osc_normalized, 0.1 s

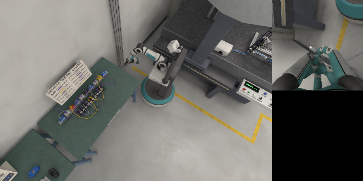R 484 -134 546, -31 -68 -66, 73 27 -63, 21, tips 0 23 109, 10 -3 144, -16 -18 82, -5 8 143, -23 -7 146. Base. Camera -64 1126 2529, 15 -36 -92, -89 -46 3

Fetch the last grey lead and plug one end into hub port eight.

[0.014, 0.042, 0.087, 0.000, -0.009, 0.016, 0.77, 0.000, 0.000, 0.000, 0.000, 0.000, 0.000, 0.000, 0.000, 0.000, 0.000, 0.000, 0.000, 0.000, 0.000, 0.000, 0.000, 0.000, 0.000]
